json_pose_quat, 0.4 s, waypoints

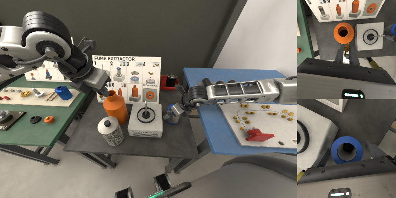R 384 -252 69, 35 11 -93, 31 -95 0, 108. L 425 56 270, 31 -14 -94, -60 -79 -9, 17. Base. Head -17 47. Camera 116 -24 521, 66 -20 -73, -30 -95 0
{"right": {"position": [0.384, -0.252, 0.069], "rotation": [0.028, -0.970, -0.152, -0.186], "gripper": 0.108}, "left": {"position": [0.425, 0.056, 0.270], "rotation": [0.014, 0.931, -0.322, 0.173], "gripper": 0.017}, "base": [0.000, 0.000, 0.000], "head": [-0.303, 0.814]}

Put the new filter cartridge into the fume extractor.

{"right": {"position": [0.385, -0.251, 0.068], "gripper": 0.068}, "left": {"gripper": 0.000}}
